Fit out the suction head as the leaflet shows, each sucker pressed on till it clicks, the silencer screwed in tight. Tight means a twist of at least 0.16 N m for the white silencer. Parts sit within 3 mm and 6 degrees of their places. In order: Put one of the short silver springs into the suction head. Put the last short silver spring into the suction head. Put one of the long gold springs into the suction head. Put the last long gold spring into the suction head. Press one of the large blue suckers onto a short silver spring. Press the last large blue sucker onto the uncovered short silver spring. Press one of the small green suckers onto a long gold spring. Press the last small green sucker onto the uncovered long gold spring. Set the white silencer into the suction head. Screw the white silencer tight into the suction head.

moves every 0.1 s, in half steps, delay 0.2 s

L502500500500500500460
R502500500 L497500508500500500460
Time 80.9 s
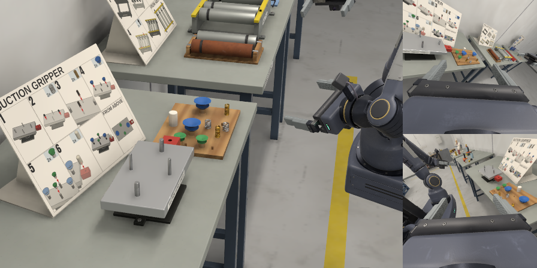C530 R586661703456527414415520549110e665603715 L555668579441525577565458563110e620594575

L492504521498500500460
L486508538496500500500
L478514555494500501460
L470522572490500499460
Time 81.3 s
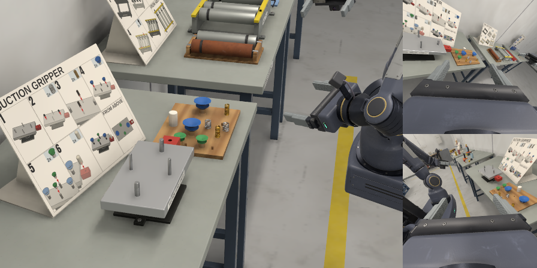C530 R586661703456527414415520549110e665603715 L553669584442526577565459564081e623594576

R500498498 L466530585486500500465
L464536591482500500500
L466538591482500500500
L464542591482500500500
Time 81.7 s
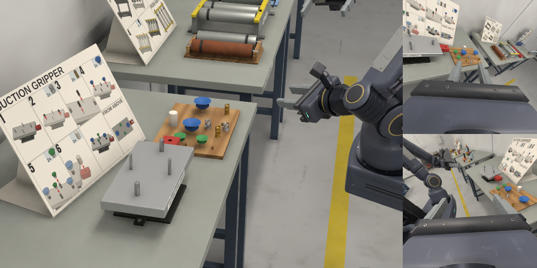C530 R585661703456527414415520549110e665603715 L545675602442534574566465567032e627596575

L464544589482500500500
L467544582482500500500
L472540574484500500500
L476538567486500500500
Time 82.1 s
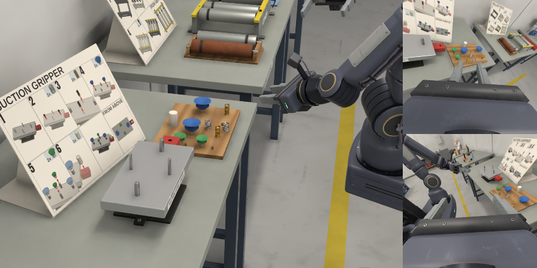C530 R585661703456527414415520549110e665603715 L537684621442543569566475571032e615595567

L477538563486500500500
L477536561486502500500
L480532555490502499500
L488522538494500499500
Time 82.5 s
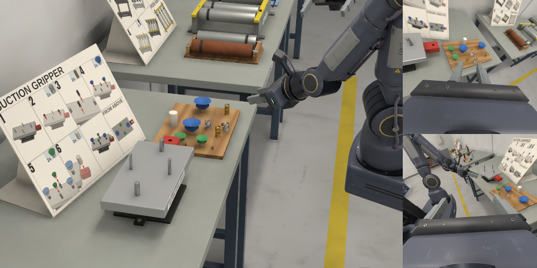C530 R585661703456527414415520549110e665603715 L532693635443551565566482573032e593597566

L494514521496500500500e466504518
L495510513496500500500e481498528
L498510514e484494538
L496510515498500500500e489492544
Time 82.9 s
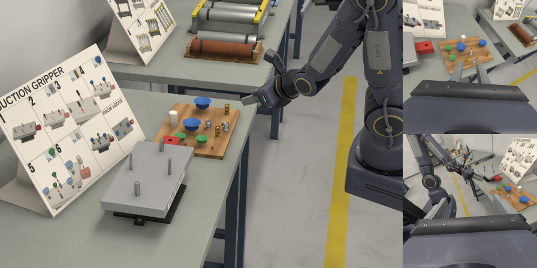C530 R585661703456527414415520549110e665603714 L530697642444554562567485573032e583598569

L495508513496500500500e495492543
L493506513496500500500e497494539
L495506513496500500500e494496537
L495508513e494498537
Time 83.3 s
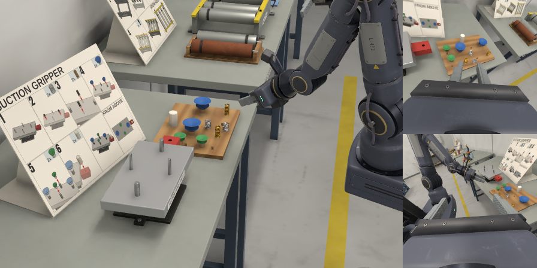C530 R585661703456527414415520549110e665603715 L528699645444556561567487573032e581597578

L495508513498500500500e494498537
L496508515496500500500e497500539
L488524534492500501500e494502589
L477544561486500500500e496514652
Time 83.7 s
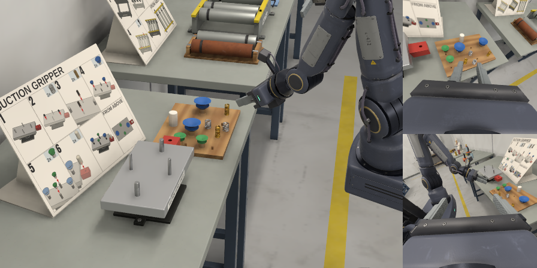C530 R585661703456527414415520549110e665603715 L527701648444557560567489574032e580596586

L469556578482502500500e505530679
L469558576484502500500e513544662
L472558566488500499500e510552634
L476550551492500501500e504552598
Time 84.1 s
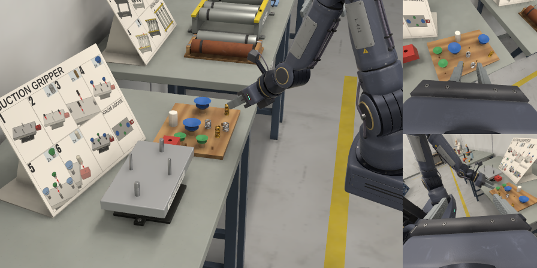C530 R585661704456527414415520549110e665603715 L521712663445564553568497574032e581602621

L484542536496500500500e501546574
L492532517e504536554
L497518506e504524534
hold
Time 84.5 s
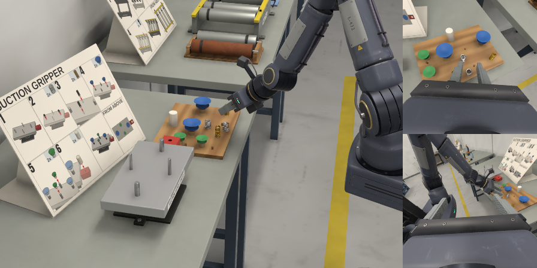C530 R585661704456527414415520549110e665603714 L517722672444566551567500574032e582612638

hold
L500500496
hold
L502502498
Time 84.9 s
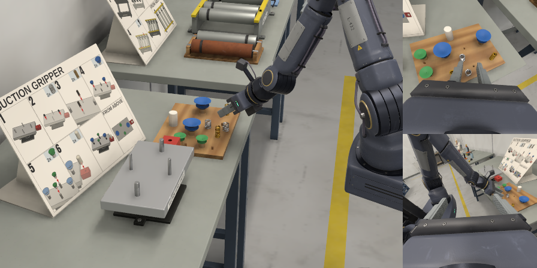C530 R586661704456527414415520549110e665603714 L517723672444566551567500574032e582613639

L502512496
L500524496e500526530
L500534496e503538546
L502536498e506544548
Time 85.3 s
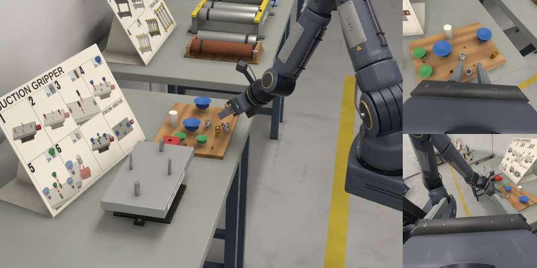C530 R585661704456527414415520549110e665603714 L516726672444566551567500574032e582616643

L500530498e505538540
L500520498e505528528
hold
hold
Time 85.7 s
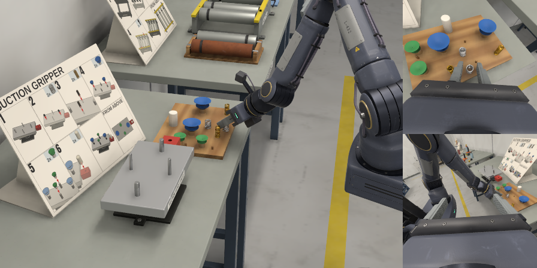C530 R585661704456527414415520549110e665603714 L516732672444566551567500574032e583624651

L502500498500500500480
L502500498
hold
hold
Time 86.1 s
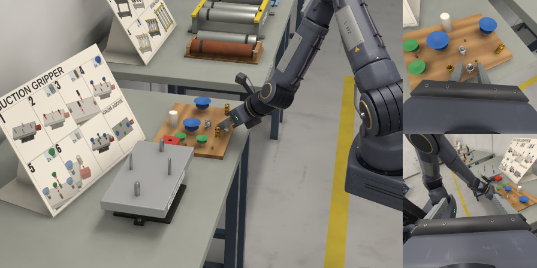C530 R586661704456527414415520549110e665603714 L516733672444566551567500574032e583624651

hold
hold
hold
hold
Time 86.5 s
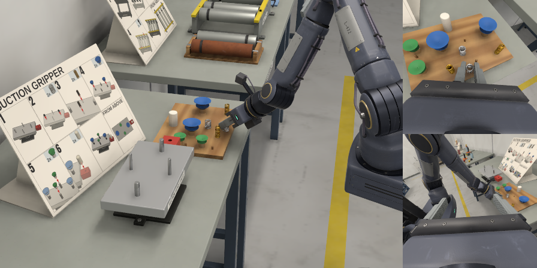C530 R585661704456527414415520549110e665603714 L516733672444566551567500574018e583624651

L500498498500500500492
hold
L500488498e508496501
L500476498e522490499
L495460489500498500500e520474484
L487448477500494500500
L473440459500488500500
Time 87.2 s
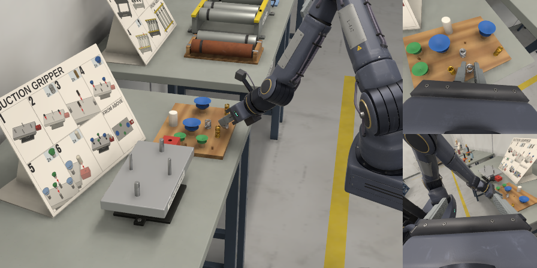C530 R586661704456527414415520549110e665603714 L516728671444566550567500574018e586621650

L459442440500482500500
L449446429500478500500
L444450422500476500500
L444456422500476500500
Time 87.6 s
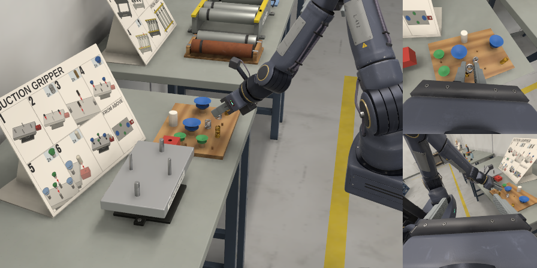C530 R585661704456527414415520549110e665603714 L508716660439566543557500582018e585610637

L442458418500476500500
L444462420500476502500
L442464418500476502500
L444470418500476500500
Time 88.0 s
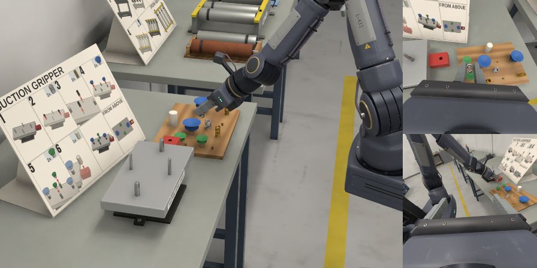C530 R585661704456527414415520549110e665603714 L495707642432566531542500591018e581604625

L442472414500474500500
L444476416500476500500
L444478416500478500500
L451490427500484500500
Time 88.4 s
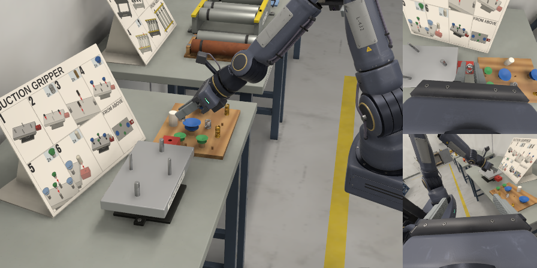C530 R585661704456527414415520549110e665603714 L482701624427566518524500597018e575602614

L459504440500490502500
L473514463
L492520485
L502516496
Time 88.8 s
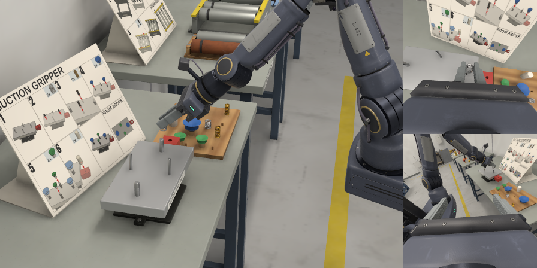C530 R585661703456527414415520549110e665603714 L473701612426566512516500599018e568604609

hold
L502500500
hold
hold
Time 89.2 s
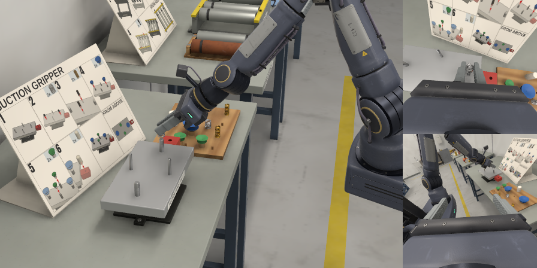C530 R585661703456527414415520549110e665603714 L473704612426566512516500599018e567605611

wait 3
L502498500
hold
hold
L502498498
hold
L502500498
L502504498
L502508500
L502510500
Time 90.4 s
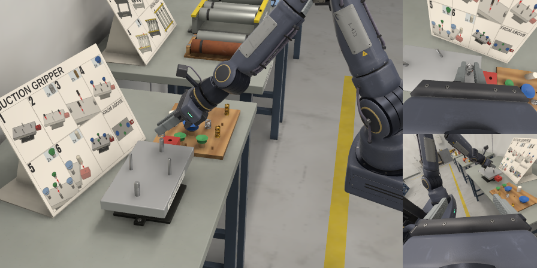C530 R585661703456527414415520549110e665603714 L473704612426566512516500599018e567605611

L502510498
L502510498
L502510498
L502510500
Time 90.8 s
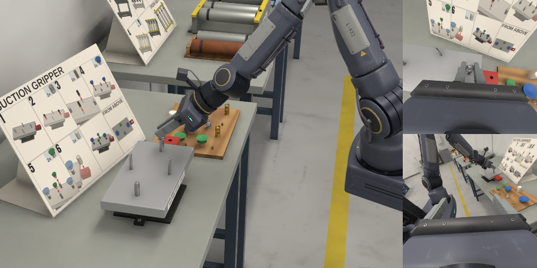C530 R585661703456527414415520549110e665603714 L473706612426566512516500599018e565607614

L502510500
L502510498
L502510498
L502510500
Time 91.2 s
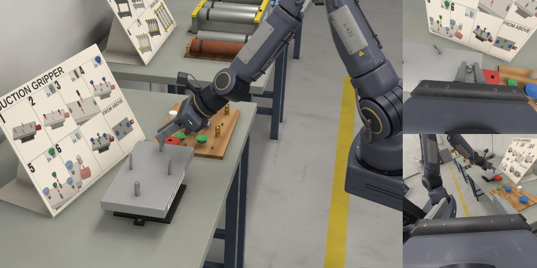C530 R585661703456527414415520549110e665603714 L473709612426566512516500599018e564609616

L502510500
L502510498
L502510498
L502510500
